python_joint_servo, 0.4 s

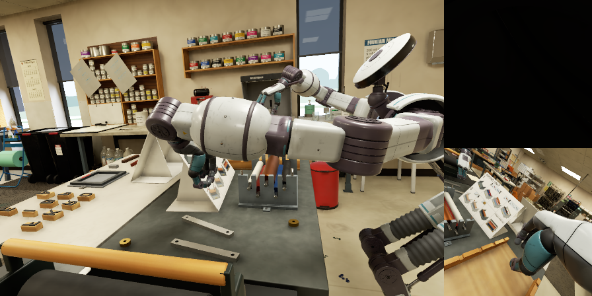R joints 144 66 -78 126 87 -64 33, 650 -166 258, 21 13 -97, 81 53 25, 36, tips 21 30 153, 30 86 154, 6 86 154. L joints 135 59 -88 60 127 -104 -91, 765 526 117, 0 0 -100, 18 98 0, 0, tips 24 -47 134, 28 -66 136, 9 -55 92. Torso joints 279. Base. Camera 495 1222 401, 28 -93 -22, -96 -27 -8
right.servo_j([2.517, 1.161, -1.359, 2.202, 1.516, -1.114, 0.578])
right.gripper.move(0.036)
right.move_thumb(0.021, 0.030, 0.153)
right.move_index(0.030, 0.086, 0.154)
right.move_middle(0.006, 0.086, 0.154)
left.servo_j([2.362, 1.038, -1.543, 1.056, 2.215, -1.814, -1.593])
left.gripper.move(0.000)
left.move_thumb(0.024, -0.047, 0.134)
left.move_index(0.028, -0.066, 0.136)
left.move_middle(0.009, -0.055, 0.092)
torso.move(0.279)
base.move(0.000, 0.000, 0.000)

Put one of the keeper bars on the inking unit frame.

right.servo_j([2.515, 1.161, -1.360, 2.202, 1.514, -1.114, 0.579])
left.servo_j([2.350, 1.036, -1.541, 1.048, 2.205, -1.818, -1.631])
left.gripper.move(0.002)
left.move_thumb(0.024, -0.039, 0.133)
left.move_index(0.026, -0.075, 0.135)
left.move_middle(0.008, -0.055, 0.093)
